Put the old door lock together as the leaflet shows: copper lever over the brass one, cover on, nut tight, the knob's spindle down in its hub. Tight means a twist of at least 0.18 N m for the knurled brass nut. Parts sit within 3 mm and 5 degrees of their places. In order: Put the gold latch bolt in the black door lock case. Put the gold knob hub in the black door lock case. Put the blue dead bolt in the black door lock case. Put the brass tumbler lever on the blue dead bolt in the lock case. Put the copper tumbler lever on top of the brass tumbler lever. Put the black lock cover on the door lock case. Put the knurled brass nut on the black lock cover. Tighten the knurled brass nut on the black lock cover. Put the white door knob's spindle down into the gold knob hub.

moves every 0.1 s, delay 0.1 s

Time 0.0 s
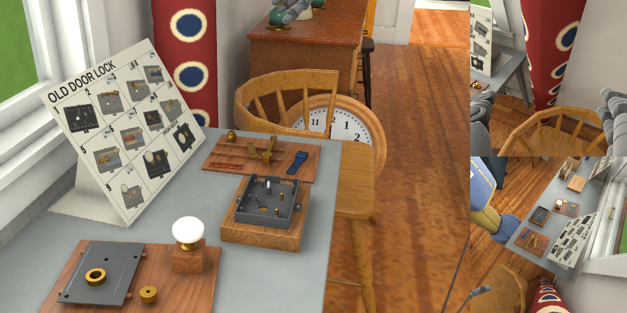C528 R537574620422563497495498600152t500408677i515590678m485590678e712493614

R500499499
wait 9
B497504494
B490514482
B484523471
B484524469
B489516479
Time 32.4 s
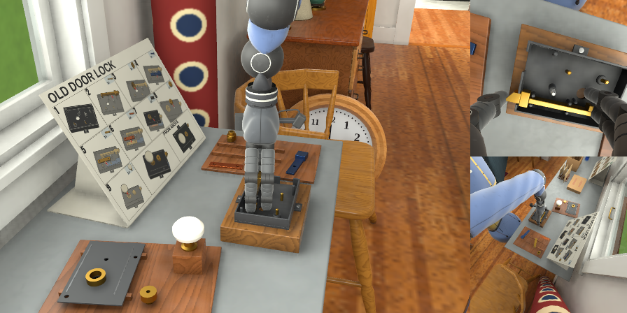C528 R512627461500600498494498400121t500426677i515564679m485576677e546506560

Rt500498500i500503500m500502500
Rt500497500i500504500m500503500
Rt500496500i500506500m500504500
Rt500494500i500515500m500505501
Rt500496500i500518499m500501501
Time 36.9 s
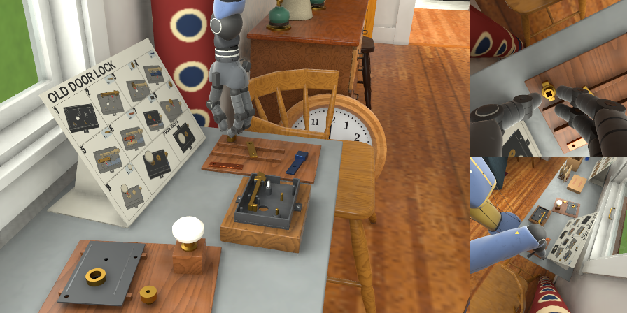C528 R496630537502600498573497432020t500478677i515521678m485521678e579512600

R501504499
R501502499
hold
hold
Rt500504500i500497500m500496500
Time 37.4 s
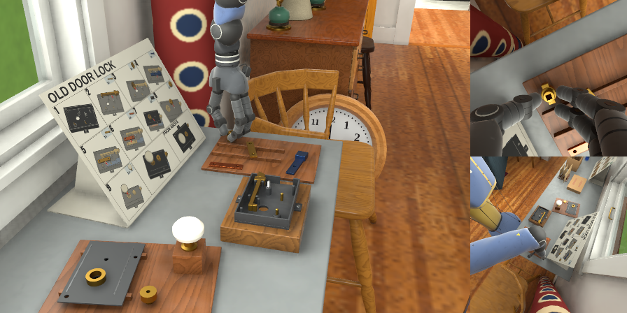C528 R496632537502600498573497432020t500478677i515521678m485521678e579514600

Rt500505500i500496500m500495500
Rt500505500
Rt500499500i500501500m500495500
Rt500503499i500498500m500499500
Rt500505498i500496499m500498499
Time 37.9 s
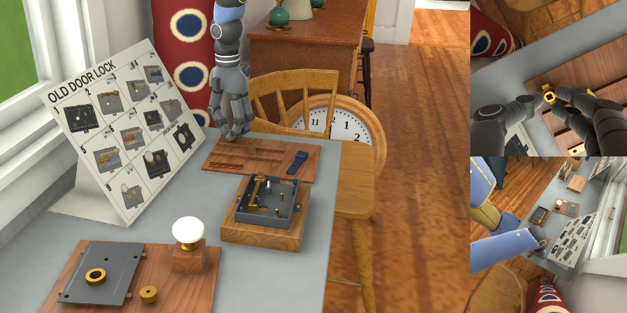C528 R496632537502600498573497432014t500480677i515519678m485515678e579514600

hold
Rt500505498i500495498m500498499
hold
R501497499
R501494499i500496499
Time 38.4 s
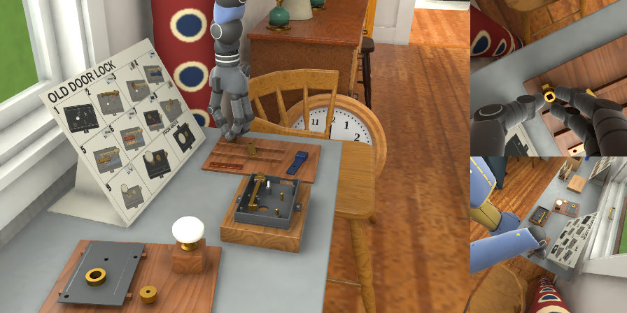C528 R496632537502600498573497432010t500483676i515518678m485513677e579514600

R501491499
R501488499t500504499i500495499
R501485499m500499499
R501485499t500503500m500499500
R501487499t500503500i500498500m500498500e500494498
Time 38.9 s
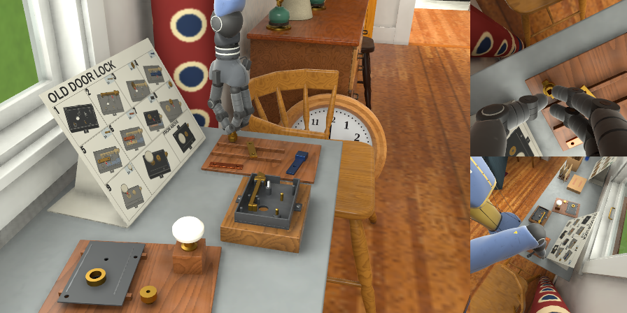C528 R496627537502600498573497432003t500487675i515513677m485512676e580512600

R501489499t500497501i500502501m500503501
Rt500500501i500499500m500500501
R501497499t500498501i500502501m500502501
Rt500502500i500499500m500498500
Rt500498501i500500501m500500501
Rt500493501i500504501m500505501
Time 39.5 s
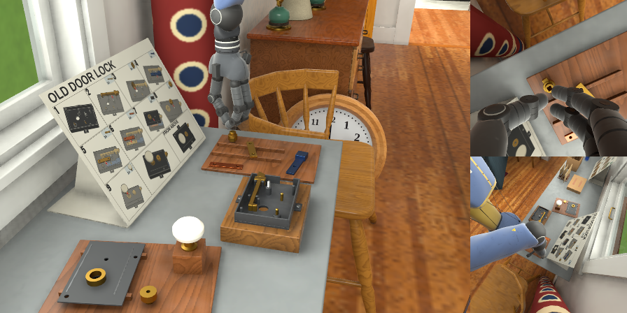C528 R496624537502600498573497432003t500488676i515514677m485513678e580510600

Rt500490501i500508501m500509501
Ri500507500m500507500
hold
hold
hold
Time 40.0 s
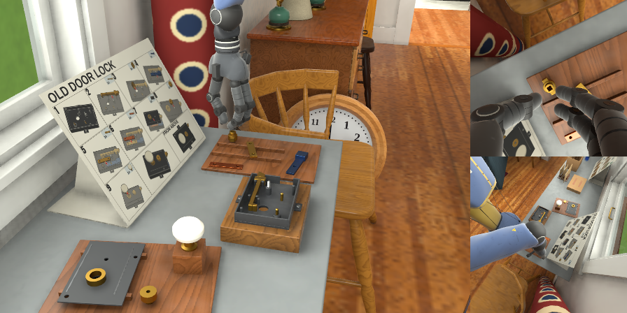C528 R496624537502600498573497432020t500478677i515521678m485520678e580510600

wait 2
R502500499500496500500
R502502499501492500500
R503503499501491501500
R503503498500491501500
R503503499500491500500
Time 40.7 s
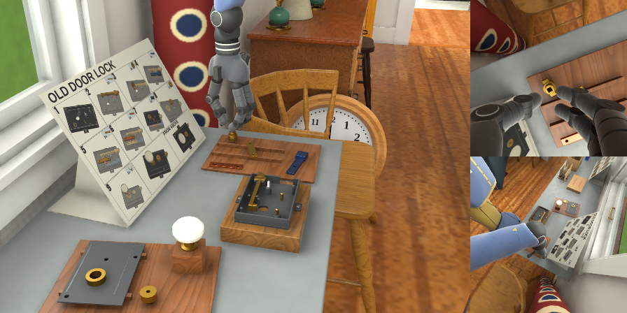C528 R497625537502600499580498440020t500478677i515521678m485521678e580510600

R503503499500491500500
R502506498500494500500
R502510499
R501510499
R501507499
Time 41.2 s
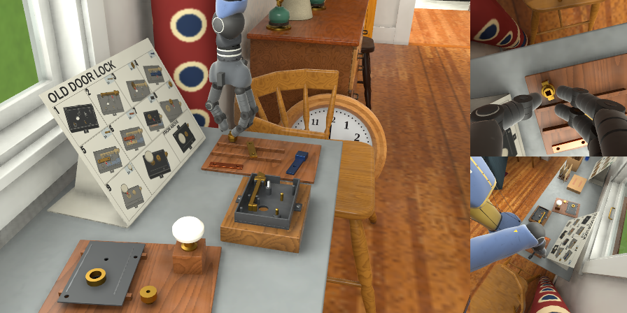C528 R498629537502600499586498449020t500478677i515521678m485521678e579512600

R501504499
R501502499
hold
R501499499
Rt500505500i500496500m500495500
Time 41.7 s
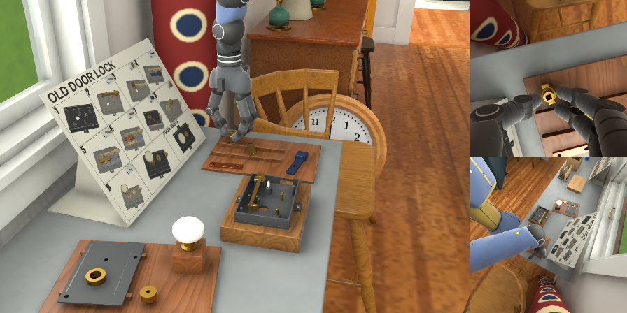C528 R498632537502600499586498449020t500478677i515521678m485521678e579513600

Rt500506500i500495500
Rt500503500m500494500
Rt500502499i500499499m500499499
Rt500505498i500497499m500498499
Ri500496498
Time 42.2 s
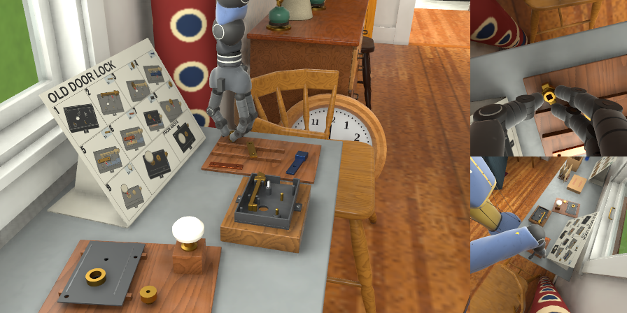C528 R498632537502600499586498449013t500481677i515519678m485515678e579513600

Rt500505498i500495499m500498499
Rm500498499
hold
R501497499e499498499
R501495499i500495498
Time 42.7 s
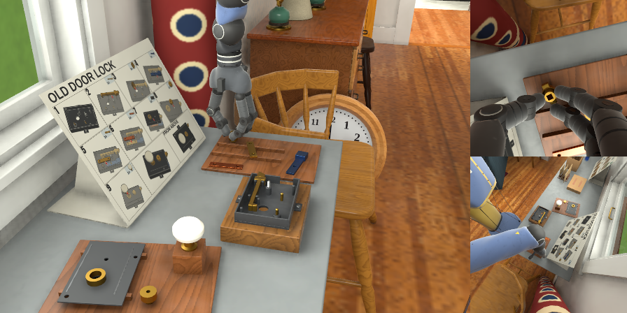C528 R498632537502600499586498449010t500483676i515518678m485513677e579513600

R501491499
R501488499t500504499i500495498m500499500
R501485499t500504499m500498500
R501485499i500499500m500499500
R500486499t500503499i500499500m500498500
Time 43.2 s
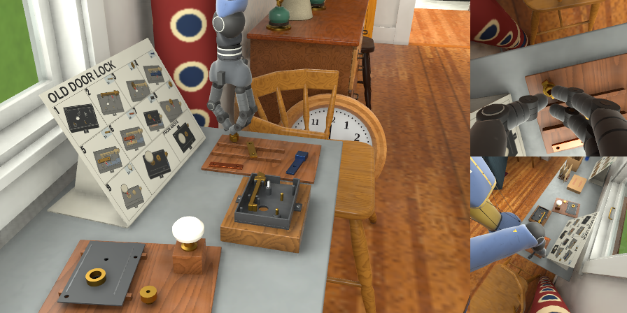C528 R498626537502600499586498449002t500488675i515513676m485512677e580510600

R501489499t500497501i500503501m500503501
R501493499t500499501i500501501m500500501
Rt500497502i500500501m500501501
Rt500500501i500500501
Rt500504499i500497499m500497499
Rt500494500i500504500m500506500
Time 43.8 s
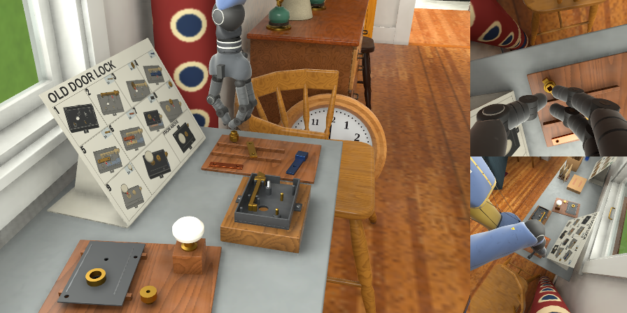C528 R498624537502600499586498449005t500486676i515514678m485513678e580509600

Rt500490501i500507501m500509501
Rm500509501
hold
Ri500502500
hold
hold
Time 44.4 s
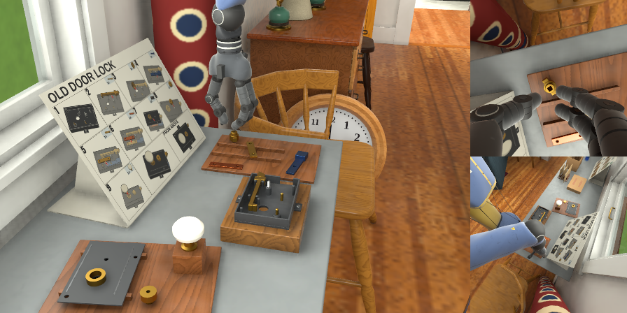C528 R498624537502600499586498449021t500477677i515521678m485521678e580509600

hold
R502501499500496500500
R503503499500492500500
R503504499500490500500
R503503499500489500500e499500499
R503503499500489500500
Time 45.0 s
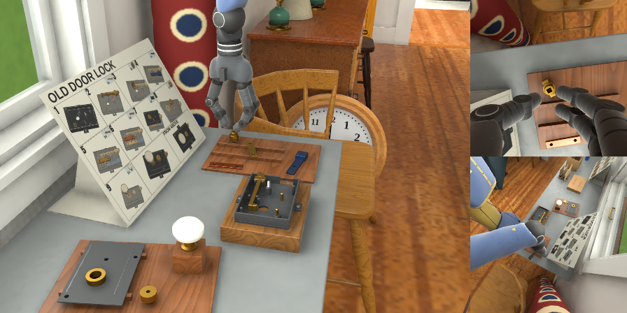C528 R498626536502600499591497459021t500477677i515521678m485521678e580510600

R502504499500491500500
R502507499500495500500
R501510499
R501510499
R501508499
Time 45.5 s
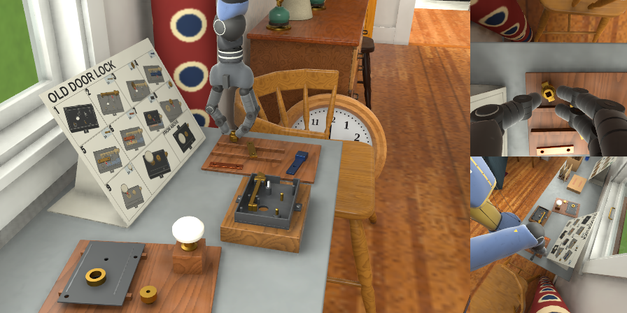C528 R499630536503600499595497470021t500477677i515521678m485521678e579510599

R501504499
R501502499
hold
hold
Rt500505500i500495500m500495500
Rt500506500
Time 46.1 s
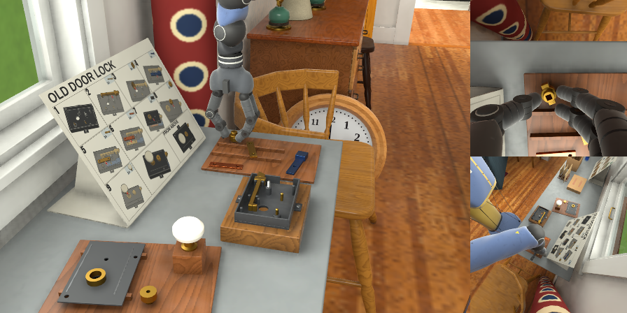C528 R499633536503600499595497469021t500477677i515521678m485521678e579512599

Rt500503500i500494500m500494500
Rt500502499i500498499m500499500
Rt500505498i500495498m500498499
Rt500508497i500494497m500497498
Rt500508497i500493497
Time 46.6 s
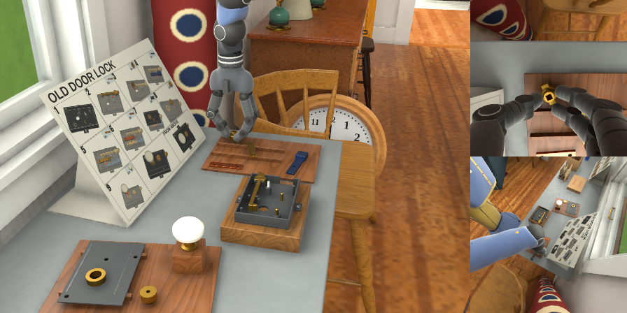C528 R499633536503600499595497469014t500480677i515519679m485515678e579512599

Ri500493498
Rt500505498i500494498
Rt500504499
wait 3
R501498500
R501495500
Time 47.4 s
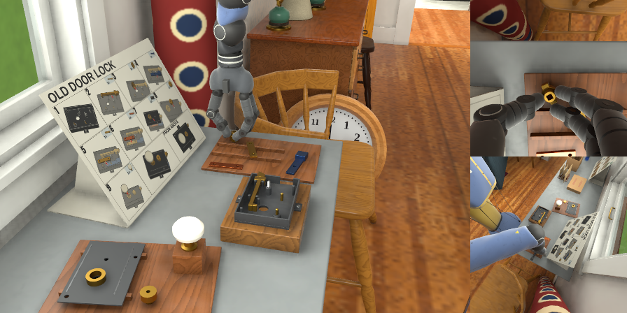C528 R499632536503600499595497469011t500482676i515519678m485513676e579512599

R502491499
R501488499i500495499
R501485499t500504498i500494498m500499500e502494500
R500485498t500503499i500497499e502493500
R500486498t500503499i500498500m500499500e502495500
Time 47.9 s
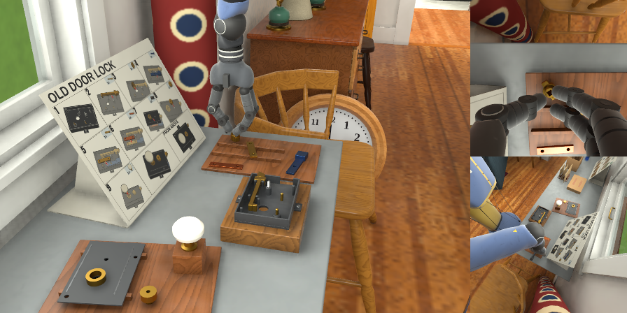C528 R499628537503600499595497469005t500486675i515513677m485513676e580510600

R501489499t500499502i500501502m500500502
Rt500498501i500502501m500501501
Rt500498502i500501501m500501501
hold
R501498499
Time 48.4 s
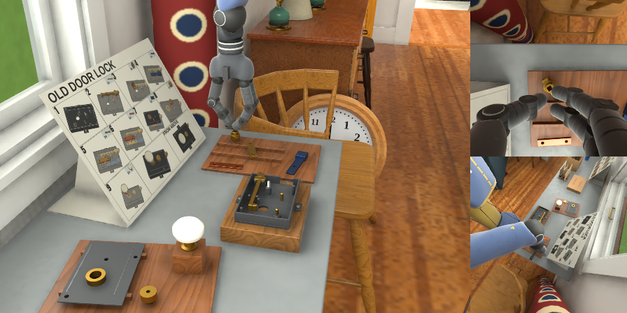C528 R499624536503600499595497469005t500486677i515514678m485513678e581508600

hold
hold
R501498499
hold
hold
R501498499t500492500i500508500m500508500
hold
Ri500506500
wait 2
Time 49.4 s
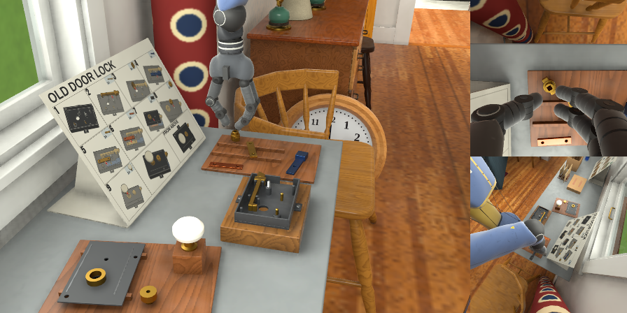C528 R499624536503600499595497469019t500478677i515520678m485520678e581508599

hold
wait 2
R502501500500494500500
R504503500500489500500
R504504500500487500500
R503505500500488500500
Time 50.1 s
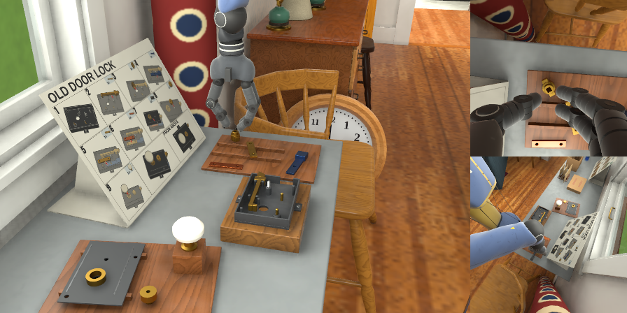C528 R500625537503600500598497480021t500478677i515521678m485521678e581508600

R502508500500492500500
R502510499
R501510499
R501508499
R501504499e499502500
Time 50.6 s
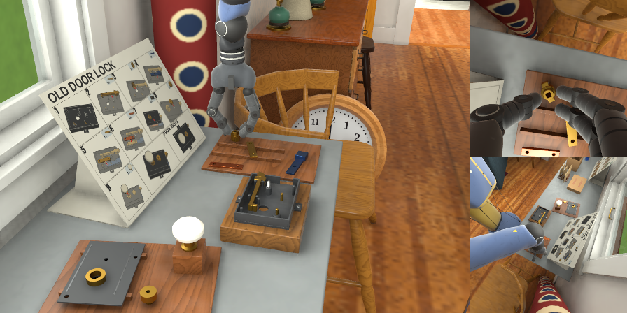C528 R500631537503600500599497489021t500478677i515521678m485521678e580510600

R501502499
hold
hold
Rt500505500i500496500m500496500
Rt500506500i500495500
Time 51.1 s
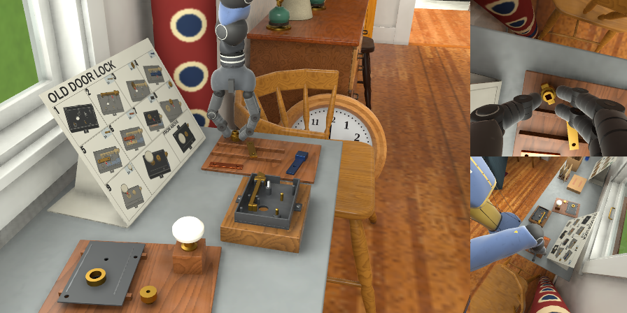C528 R500632537503600500599497489019t500479677i515520678m485520678e579511599

Rt500506500i500495500m500495500
Rt500500499i500500499m500495500
Rt500503499i500498499m500501500
Rt500506498i500496499m500499499
Rt500507498i500495499m500499499
